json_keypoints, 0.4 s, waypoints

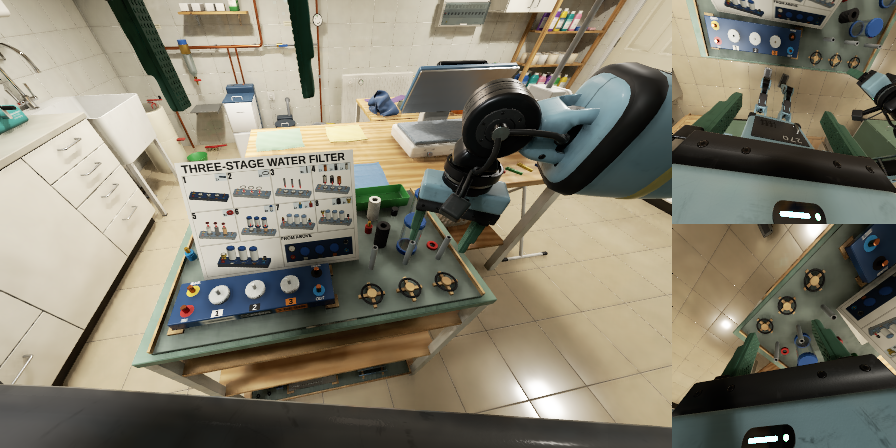R 429 -166 1088, 0 0 -100, 30 95 0, 74. L 380 103 1335, -4 -8 -100, 12 -99 7, 110. Base. Head 3 45. Camera 152 4 1392, 71 4 -71, 5 -100 0
{"right": {"points": [429.4, -166.0, 1207.5, 415.3, -210.9, 1087.6, 443.4, -121.2, 1087.5]}, "left": {"points": [385.5, 112.6, 1454.6, 387.8, 38.6, 1339.9, 372.6, 167.4, 1330.2]}, "base": [0.0, 0.0, 0.000], "head": [0.052, 0.784]}

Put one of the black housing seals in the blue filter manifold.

{"right": {"points": [448.1, -169.7, 1043.8, 423.9, -210.1, 923.8, 472.7, -129.8, 923.7]}, "left": {"points": [385.8, 112.9, 1454.7, 388.0, 38.9, 1340.0, 372.8, 167.6, 1330.3]}}
